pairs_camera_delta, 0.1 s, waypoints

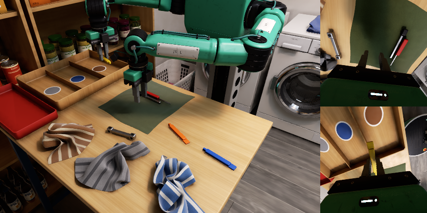R -249 -221 1050, 0 81 59, 78 -37 50, 15. L -72 -37 879, 1 81 58, 54 -50 68, 33. Base. Camera 551, -1 -81 -58

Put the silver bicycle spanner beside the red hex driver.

R: position x=+0 y=+0 z=+0 grip=-3 | L: position x=-26 y=+35 z=-51 rotation rx=-0.2 ry=-4.4 rz=-2.6 grip=+3 | base forward=+0 left=+0 turn_left=+0.0
